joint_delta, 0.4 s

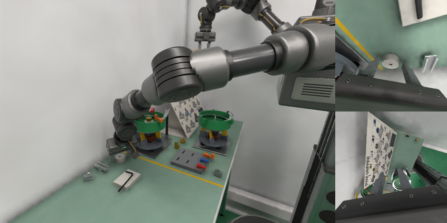R joints 138 16 -123 90 -73 46 37, 532 -181 442, 0 0 -100, -87 -50 0, 36. L joints 79 44 -115 66 -29 5 -89, 671 399 19, 42 -22 -88, 47 89 0, 62. Torso joints 829. Base. Camera 179 844 442, 47 -82 -32, -86 -51 1

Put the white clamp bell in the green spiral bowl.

L499499500498500501500470 B500500500
